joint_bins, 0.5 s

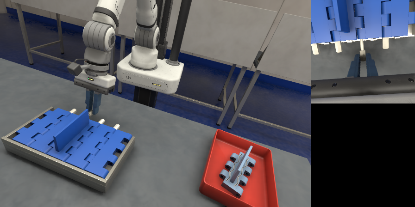R joints 1 26 114 -2 29 4, 580 -16 48, 19 -2 -98, -8 -100 0, 12. Torso joints 493. Camera 1004 236 414, -83 -11 -55, -23 96 16

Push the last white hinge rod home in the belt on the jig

129 136 113 129 135 127 0 128
